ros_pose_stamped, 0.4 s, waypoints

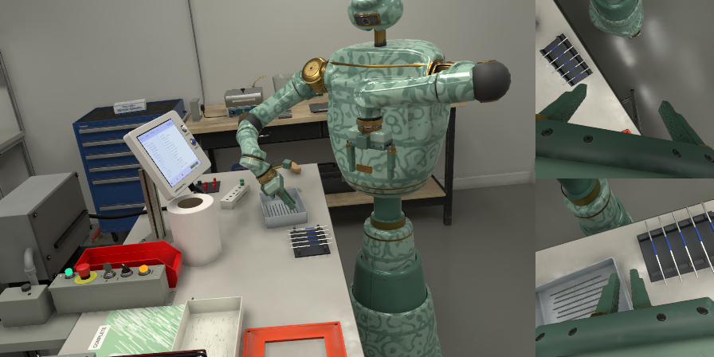R 306 -188 90, -38 37 -85, 75 65 -5, 18. L 321 134 273, 0 0 -100, 0 100 0, 110. Base. Camera 1387 790 769, -66 -66 -37, -67 73 -11
right_pose: {position: {x: 0.3058, y: -0.1879, z: 0.0898}, orientation: {x: -0.405, y: -0.872, z: -0.092, w: 0.258}}
right_gripper: {position: 0.0176}
left_pose: {position: {x: 0.3214, y: 0.1338, z: 0.2729}, orientation: {x: 0.001, y: -1.000, z: 0.000, w: 0.001}}
left_gripper: {position: 0.1100}
base: {forward: 0.0000, left: 0.0000, turn_left: 0.000}

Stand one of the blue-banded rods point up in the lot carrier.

right_pose: {position: {x: 0.3282, y: -0.1183, z: 0.0723}, orientation: {x: -0.353, y: -0.857, z: -0.141, w: 0.347}}
left_pose: {position: {x: 0.3214, y: 0.1339, z: 0.2727}, orientation: {x: 0.001, y: -1.000, z: 0.001, w: 0.001}}
base: {forward: 0.0001, left: 0.0000, turn_left: 0.000}
